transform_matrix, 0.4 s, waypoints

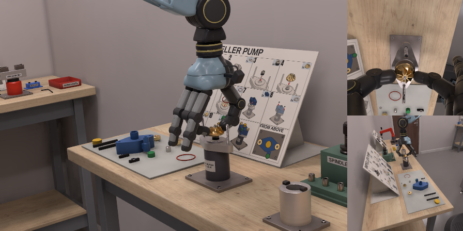R 683 -453 970, 0 0 -100, -96 -27 0, 31, tips 0 -29 158, 30 100 175, 0 25 161, -30 95 177. Base. Camera 225 -1652 1334, 28 93 -24, 95 -31 -8
matrix: 0.267 -0.964 0.002 0.683 -0.964 -0.267 0.000 -0.453 0.001 -0.002 -1.000 0.970; gripper: 0.031; thumb: 0.000 -0.029 0.158; index: 0.030 0.100 0.175; middle: 0.000 0.025 0.161; ring: -0.030 0.095 0.177
base: 0.000 0.000 0.000

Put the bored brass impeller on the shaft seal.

matrix: 0.266 -0.964 0.003 0.683 -0.964 -0.266 0.000 -0.453 0.001 -0.003 -1.000 0.965; gripper: 0.016; thumb: 0.000 -0.022 0.154; middle: 0.000 0.015 0.156; ring: -0.030 0.096 0.176
